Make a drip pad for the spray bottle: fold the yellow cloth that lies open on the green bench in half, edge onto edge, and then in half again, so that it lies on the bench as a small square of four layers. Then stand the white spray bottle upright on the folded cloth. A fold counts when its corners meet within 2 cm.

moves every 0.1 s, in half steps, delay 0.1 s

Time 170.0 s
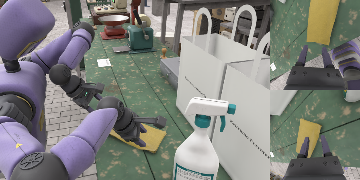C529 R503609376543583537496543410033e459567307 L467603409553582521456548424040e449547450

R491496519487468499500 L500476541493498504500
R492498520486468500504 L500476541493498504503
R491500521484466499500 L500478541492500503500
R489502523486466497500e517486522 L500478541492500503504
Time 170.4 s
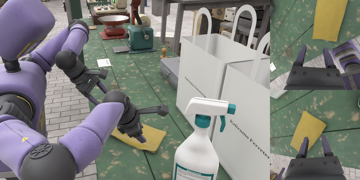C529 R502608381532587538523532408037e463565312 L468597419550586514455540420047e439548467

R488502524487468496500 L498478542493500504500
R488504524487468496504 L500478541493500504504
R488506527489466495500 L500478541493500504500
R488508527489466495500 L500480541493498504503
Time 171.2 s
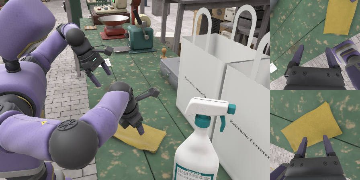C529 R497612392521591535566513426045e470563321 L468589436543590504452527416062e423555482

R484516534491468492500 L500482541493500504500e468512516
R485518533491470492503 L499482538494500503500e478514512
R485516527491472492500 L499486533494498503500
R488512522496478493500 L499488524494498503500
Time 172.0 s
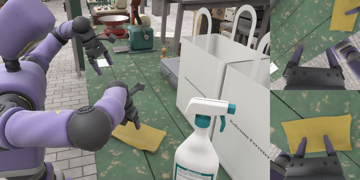C529 R493617402519593533587500451048e475563332 L469584448540592497452518414066e413559487

R501504496493500504500
R504510496483498509500
R506512494479498510500
R506516494478498512500
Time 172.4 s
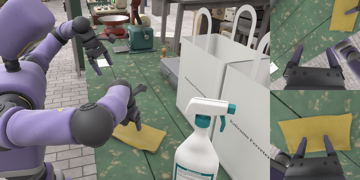C529 R494619402514596525588500452048e476563334 L469584448540592497452518414066e413559487

R501524496
R498530496496500502493
R498522496
R499508499500500500486
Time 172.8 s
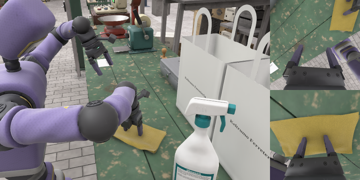C529 R495624401510598517588500452048e477565339 L469584448540592497452518414066e413559487

hold
R500506497500500500490
R500508497500500500490
R499508499501500499494
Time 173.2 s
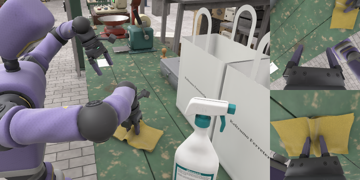C529 R495624401509598517588500452025e478565340 L469584448540592497452518414066e413559487

L497498497
R497506497500500500492
hold
R499508499500500500496
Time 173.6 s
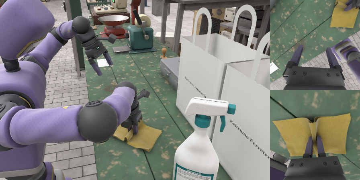C529 R495624401510598517588500452012e477565339 L469584448540592497452518414066e413559487

hold
R499506499
hold
R497508497
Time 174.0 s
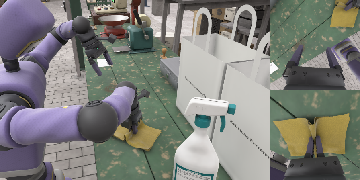C529 R495624401510598517588500452007e478565340 L469584448540592497452518414066e413559487

hold
R499506499
hold
hold
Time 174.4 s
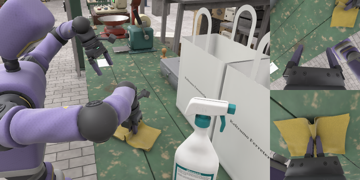C529 R495624401510598517588500452007e478565339 L469584448540592497452518414066e413559487

R497486497e497488500
R497462497
R497438494501502499495
R498424487501504499500
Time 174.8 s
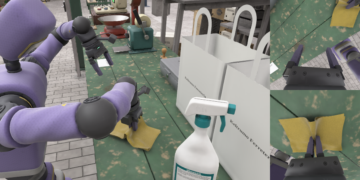C529 R495616401510598517588499452006e476560338 L469584448540592497452518414066e413560487

R505422477499506499500
R512426467497510497500
R519440454497514494500
R523458447497516494500
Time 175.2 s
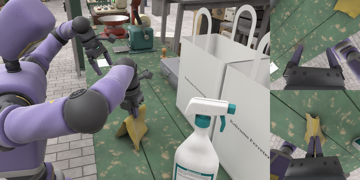C529 R498601394514598515584497445003e472554333 L469584448540592497452518414066e413560487

R522476451496516496500e488490480
R517488461497512497500e491492486
R507496479499506499500e498502493
R500500492499502499500e501502501
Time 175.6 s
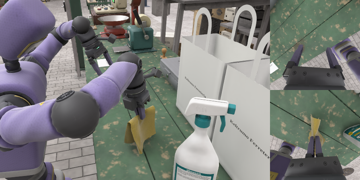C529 R502597386517598512579494439003e470553329 L469584448540592497452518414066e413559487

R499500499
hold
hold
hold
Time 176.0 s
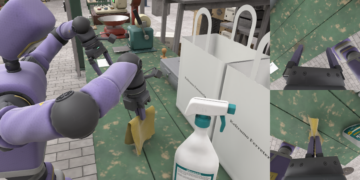C529 R502597386517598511579493438003e470553329 L469584448540592497452518414066e413560487

hold
hold
hold
hold
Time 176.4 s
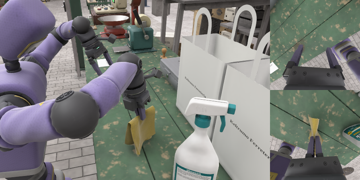C529 R502597386517598511579494439003e470553329 L469584448540592497452518414066e413560487

hold
hold
hold
hold
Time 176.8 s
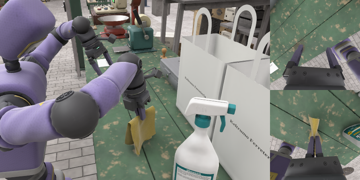C529 R502597386517598511579494439003e470553329 L469584448540592497452518414066e413560487

hold
hold
hold
hold
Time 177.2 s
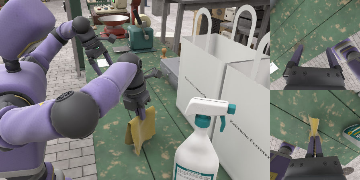C529 R502597386517598511579494439003e470553329 L469584448540592497452518414066e413560487

hold
hold
R483516509494502492500
R471532519490502485500
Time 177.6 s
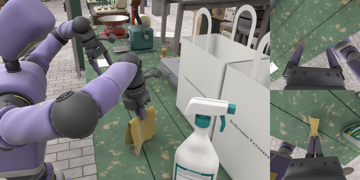C529 R502598386518598511578492438003e470553329 L469584448540592497452518414066e413560487

R467536523488500483500
R467534523487500485500
R467532523484500482500
R465532525484500479500
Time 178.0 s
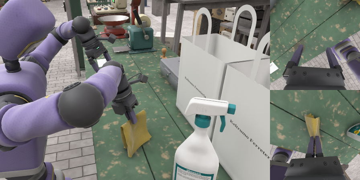C529 R495606391531595501576476439003e472551335 L469584448540592497452518414066e413559487

R467530523484500479500
R468526522485500481500
R472522520485500481500
R475518518484500479500
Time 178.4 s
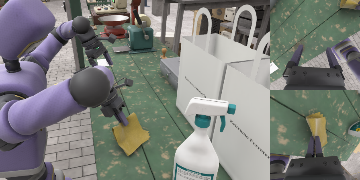C529 R487613398547587488570454444003e474550353 L469584448540592497452518414066e413559487

R473520516480500478500
R472522518478500476500
R472520518483500478500
R473518516485500481500
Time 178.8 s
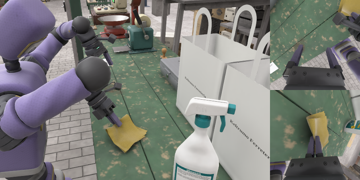C529 R482618402560576477561437452003e472551367 L469584448540592497452518414066e413559487

R473520516490500485500
R475520515491500489519
R486510509494498494500
R496500502
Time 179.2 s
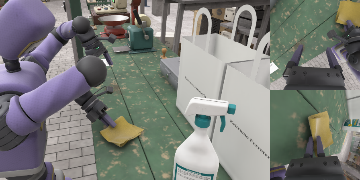C529 R477621405569566470553426458014e468555381 L469584448540592497452518414066e413559487

R494504503
R490500504501500501503
R479486513 L497498500
R469466523503500503504
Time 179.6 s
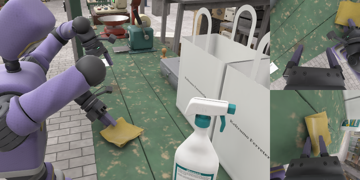C529 R476620406569566470553426458023e467555382 L469584448540592497452518414066e413560487

R479448516504504504500
R499440501509508505500
R527432487511514505500e506458450 L500498494
R547426473516520507505e501448435
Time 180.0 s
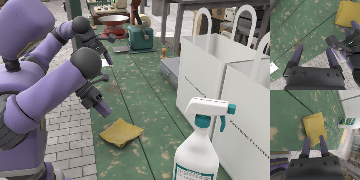C529 R474609409566569470553429453025e465550381 L469584448540592497452518414066e413559487

R553424468517522508500e501452426
R553426465519522507503
R553430462518522504500
R551432461517524502503
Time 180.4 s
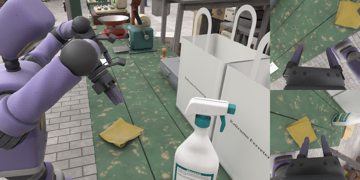C529 R488591401556578470546441434033e466539361 L469584448540592497452518414066e413559487

R550436459518524501500
R551440458520524500503
R550442456518524498500
R547446454518524498503
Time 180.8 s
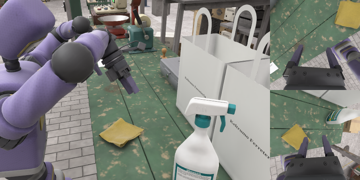C529 R498579393550582472535451420039e466537352 L469584448540592497452518414066e413559487

R546450452518524495500
R544454451518524495500
R544458451518524495500
R544460448518526493505
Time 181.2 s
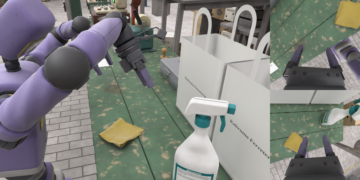C529 R509568383546585475518464409042e465537344 L469584448540592497452518414066e413559487

R543464447517526491500
R541468445517526491503
R540470444515526490500
R538472443517526488503
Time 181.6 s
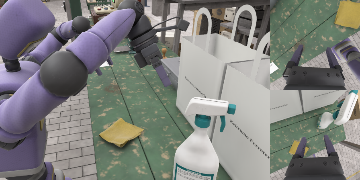C529 R520559370546586478495478403050e465538339 L469584448540592497452518414066e413559487

R537478438515526487500
R535482437515526487503
R534484438515526487500
R533488440512526487500
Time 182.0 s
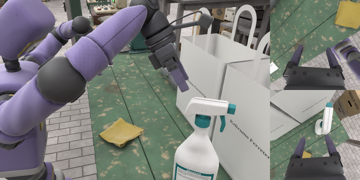C529 R529555357549584479474492404056e465539336 L469584448540592497452518414066e413559487

R528490447510524487500
R520492459508520488500
R509496476
R501498493500502497500
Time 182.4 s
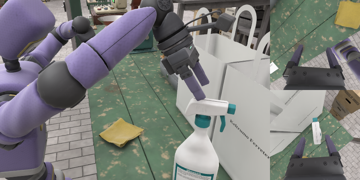C529 R534553348552582478461500408056e465540334 L469584448540592497452518414066e413559487

hold
hold
hold
hold
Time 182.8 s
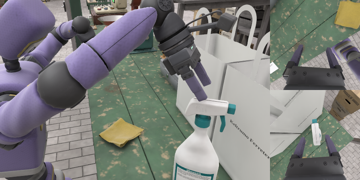C529 R534553348553582477460500408056e465540334 L469584448540592497452518414066e413559487

hold
R494502500
hold
hold
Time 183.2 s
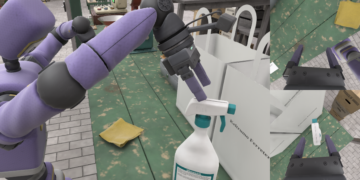C529 R534553348553582477461500408056e465541334 L469584448540592497452518414066e413559487

hold
L499508472503500503495
L499516441503500506484
L498522418504502507500
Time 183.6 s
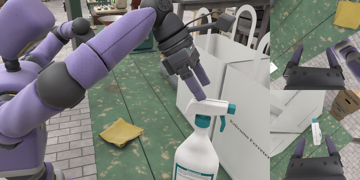C529 R534553348553582477461500408056e465541334 L469586442538593499452519414062e418557485

L498526404504502507476e577464449
Re499496510 L498528398506500508500e581462436
L496528397504500510489e583470425
L496528394503502508500e580478413
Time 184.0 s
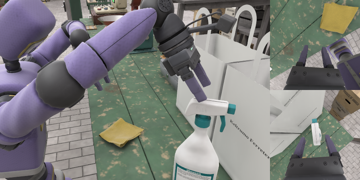C529 R534553348553582477460500408056e464540334 L469592420532595503450520415027e435549471

L498530395503502508488e573486404
L496530397504500510500
L496530397506500508492
L499534397504502507500
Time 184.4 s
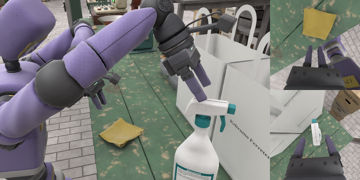C529 R534553347553582477460500408056e464540334 L469599397525596508449520417005e450546448

L501540404502502507495
L510558423502502507500
L520574447
L523576470500500500500
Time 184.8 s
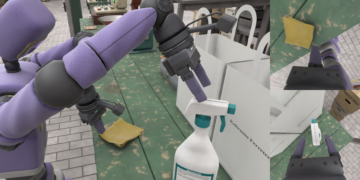C529 R534553347553582477461500408056e464540334 L472610380521597510447520417000e455551432

L520566488
L514548503e508528494
L509530511e504514504
L510514521
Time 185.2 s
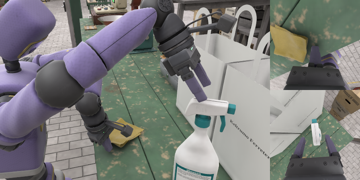C529 R534553348553582477461500408056e464540334 L476623379521597510447520417000e458560427

L512504525
L507500518
L502498507
hold
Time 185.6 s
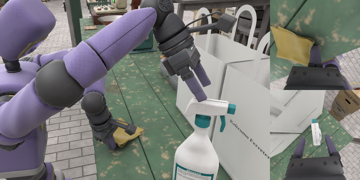C529 R534553348553582477461500408056e464540334 L478624382521597510447520417000e458560430

hold
hold
hold
L497498503
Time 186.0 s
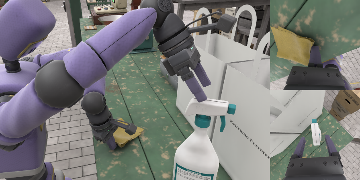C529 R534553347553582477461500408056e464540334 L478624382521597510447520417000e458560430

L497498506
hold
hold
L493474499500500500510
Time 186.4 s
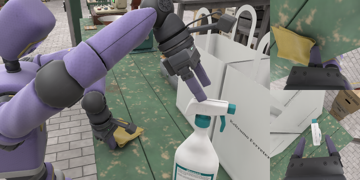C529 R534553348553582477461500408056e464540334 L479624383521597510447520417000e458560430

L494450497499500501513
L506446503497498503500
L522454512496494507514
L546476530493490516500
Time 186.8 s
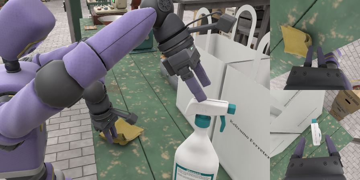C529 R534553347553582477461500408056e464540334 L480614383519598509448518417020e457556431

L568498545488488522511
L573510553488486522500
L569518555489488517500
L549530547495494509500
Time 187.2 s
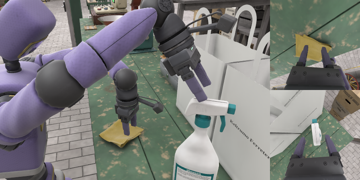C529 R534554348553582477461500408056e464540334 L497614394501600500455501411038e459564436

L526536539499498501500
L510524524
hold
hold
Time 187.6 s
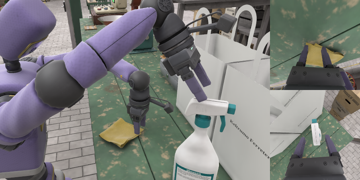C529 R534553348553582477461500408056e464540334 L501620399500600500456499410038e460567438

hold
L496500502
hold
L496500502
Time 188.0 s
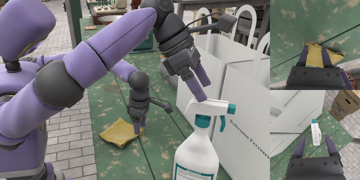C529 R534553347553582477461500408056e464540334 L501620399500600500456500410038e460567438

hold
hold
L494510500
L494522500
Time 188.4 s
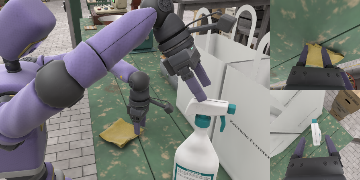C529 R534553347553582477461500408056e464540334 L501621399500600500456500410038e460568438

L496522502
L496516502500500500496
L496508504
L497506506500500500490
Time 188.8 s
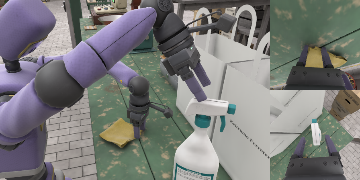C529 R534553348553582477461500408056e464539334 L501624399500600500456500410034e460570438

L500506508
L502506510501500499496
L500506508
L500506508501500499495
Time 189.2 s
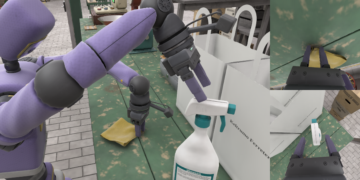C529 R534553347553582477461500408056e464540335 L501624399500600499456499410024e460570438

L500506508
L499506507
L499506507
hold
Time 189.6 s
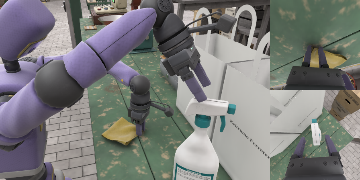C529 R534554347553582477461500408056e464540335 L501624400500600499456499410020e460570438

hold
hold
L497506506500500500495
L499506507500500500490
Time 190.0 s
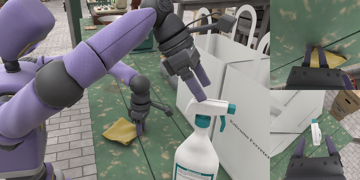C529 R534553347553582477461500408056e464540335 L502624401500600499456499410020e460570439

L499506507501500499490
L499506507501500499490
L499506507
hold
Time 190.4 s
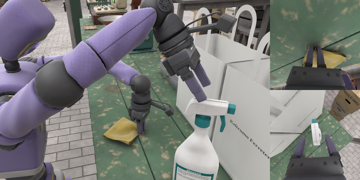C529 R534553347553582477461500408056e464540335 L502624401500600499456499410010e460570439

hold
hold
hold
L497496503501500499503
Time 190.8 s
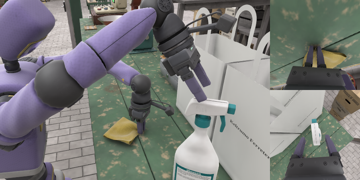C529 R534553347553582477461500408056e464540335 L502624401500600499456499410010e460570439

L497484503501500499511
L496474502
L493468502500500500520
L493464502
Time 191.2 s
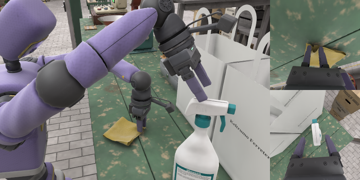C529 R534553348553582477461500408056e464540334 L502620402500600500456500410028e460568439

L496464502
L497478503
L496492502
hold
